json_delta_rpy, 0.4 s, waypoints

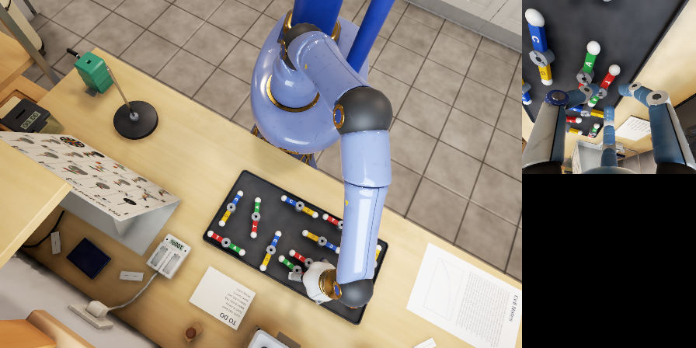R 558 173 58, -9 -21 -97, 92 -38 0, 34, tips 0 -25 147, 21 12 147, -21 13 146. Base. Camera 677 28 961, -38 -5 -92, -28 96 6

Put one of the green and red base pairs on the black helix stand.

{"arm": {"position": {"x": -0.8, "y": -1.1, "z": -28.3}, "rotation": {"roll": 0.0, "pitch": -0.1, "yaw": 0.5}, "thumb": {"thumb_x": 0.0, "thumb_y": -0.1, "thumb_z": 0.0}, "index": {"index_x": 0.6, "index_y": 0.3, "index_z": -0.4}, "middle": {"middle_x": -0.3, "middle_y": 0.2, "middle_z": 0.1}}, "base": {"forward": 0.1, "left": 0.1, "turn_left": 0.0}}
